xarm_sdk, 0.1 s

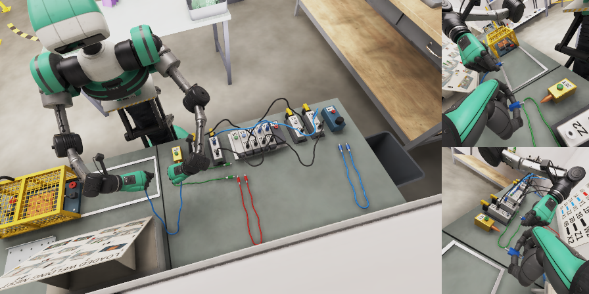R 523 17 164, -17 0 -99, 4 100 0, 2, tips 18 34 106, 18 58 108, 7 44 63, -10 43 56, -22 41 51. L 529 168 138, -20 2 -98, 12 99 -1, 3, tips 18 -34 106, 18 -58 108, 7 -45 62, -10 -43 56, -22 -42 51. Base. Camera 911 311 992, -46 6 -89, 31 95 -9
right.set_servo_cartesian([522.8, 17.4, 164.5, -179.8, -9.7, 177.6])
right.set_gripper_position(17)
right.move_thumb(17.8, 34.3, 106.0)
right.move_index(18.3, 58.0, 107.8)
right.move_middle(6.7, 44.5, 63.0)
right.move_ring(-9.9, 43.0, 55.8)
right.move_little(-21.6, 41.5, 51.1)
left.set_servo_cartesian([528.9, 167.5, 137.9, -179.7, -11.6, 173.2])
left.set_gripper_position(23)
left.move_thumb(18.3, -33.7, 106.3)
left.move_index(18.3, -57.6, 108.0)
left.move_middle(6.5, -45.0, 62.1)
left.move_ring(-10.5, -43.4, 55.6)
left.move_little(-22.2, -42.3, 50.8)
base.move(0.0, 0.0, 0.0)

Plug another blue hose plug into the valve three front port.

right.set_servo_cartesian([522.5, 18.2, 185.1, -179.8, -9.6, 177.7])
right.set_gripper_position(0)
right.move_thumb(18.2, 48.5, 98.8)
right.move_index(22.3, 41.1, 95.8)
right.move_middle(6.7, 44.6, 63.0)
right.move_ring(-10.0, 43.2, 55.4)
right.move_little(-21.0, 40.6, 51.8)
left.set_servo_cartesian([528.4, 167.0, 158.5, -179.8, -11.6, 173.2])
left.set_gripper_position(0)
left.move_thumb(19.2, -41.3, 102.7)
left.move_index(19.5, -50.5, 104.5)
left.move_middle(6.5, -45.0, 62.0)
left.move_ring(-10.7, -43.5, 55.2)
left.move_little(-21.8, -42.3, 51.0)
base.move(0.0, -0.2, 0.0)
